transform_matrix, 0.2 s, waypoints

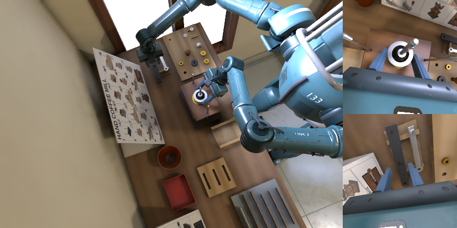R 521 -446 65, 0 0 -100, -100 9 0, 40. L 386 -182 128, 59 0 -81, 0 -100 0, 59. Base. Camera 576 215 1241, -3 -31 -95, -93 37 -9
right matrix: -0.085 -0.996 -0.002 0.521 -0.996 0.085 0.004 -0.446 -0.004 0.003 -1.000 0.065; gripper: 0.040
left matrix: 0.809 -0.002 0.588 0.386 -0.001 -1.000 -0.002 -0.182 0.588 0.001 -0.809 0.128; gripper: 0.059
base: 0.000 0.000 0.000

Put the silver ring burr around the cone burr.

right matrix: -0.085 -0.996 -0.002 0.521 -0.996 0.085 0.004 -0.445 -0.003 0.002 -1.000 0.066
left matrix: 0.809 0.004 0.588 0.385 0.004 -1.000 0.002 -0.182 0.588 0.001 -0.809 0.129; gripper: 0.045
